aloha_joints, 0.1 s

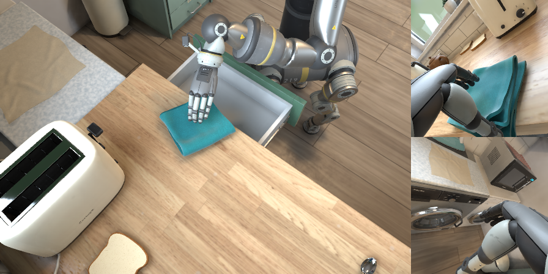R joints 108 23 -92 110 -119 87 -91, 550 23 1115, 1 0 -100, 100 0 1, 81, tips 13 -10 103, 18 89 104, 3 89 105, -11 90 102, -24 88 86. L joints 11 36 11 112 -9 -94 59, 486 509 949, 9 23 -97, -37 -90 -25, 81, tips 13 10 103, 18 -89 104, 3 -89 105, -11 -89 102, -23 -87 86. Torso joints 265. Camera 481 965 1696, -1 -43 -90, -99 9 -4
[0.198, 0.627, 0.184, 1.955, -0.158, -1.649, 1.027, 1.00, 0.013, 0.010, 0.103, 0.018, -0.089, 0.104, 0.003, -0.089, 0.105, -0.011, -0.089, 0.102, -0.023, -0.087, 0.086, 1.877, 0.395, -1.601, 1.921, -2.070, 1.524, -1.596, 1.00, 0.013, -0.010, 0.103, 0.018, 0.089, 0.104, 0.003, 0.089, 0.105, -0.011, 0.090, 0.102, -0.024, 0.088, 0.086, 0.265]

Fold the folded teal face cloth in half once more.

[0.206, 0.623, 0.177, 1.956, -0.162, -1.668, 1.027, 1.00, 0.013, 0.010, 0.103, 0.018, -0.089, 0.104, 0.003, -0.089, 0.105, -0.011, -0.089, 0.102, -0.023, -0.087, 0.086, 1.877, 0.396, -1.601, 1.921, -2.070, 1.524, -1.597, 1.00, 0.013, -0.010, 0.103, 0.018, 0.089, 0.104, 0.003, 0.089, 0.105, -0.011, 0.090, 0.102, -0.024, 0.088, 0.086, 0.265]
